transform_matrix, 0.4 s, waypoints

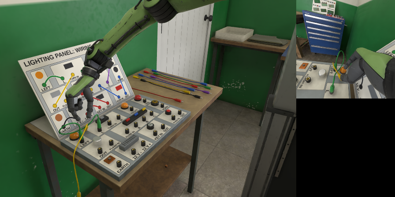R 225 -669 909, 20 30 -93, 91 -41 6, 10, tips 15 29 124, 15 65 125, 6 44 74, -10 40 66. Camera 693 -146 1332, -77 -44 -47, -50 87 1
matrix: 0.361 0.912 0.195 0.225 0.864 -0.406 0.300 -0.669 0.353 0.061 -0.934 0.909; gripper: 0.010; thumb: 0.015 0.029 0.124; index: 0.015 0.065 0.125; middle: 0.006 0.044 0.074; ring: -0.010 0.040 0.066

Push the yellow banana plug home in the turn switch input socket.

matrix: 0.390 0.909 0.148 0.226 0.897 -0.411 0.161 -0.662 0.207 0.070 -0.976 0.870; middle: 0.006 0.044 0.073; ring: -0.010 0.041 0.065
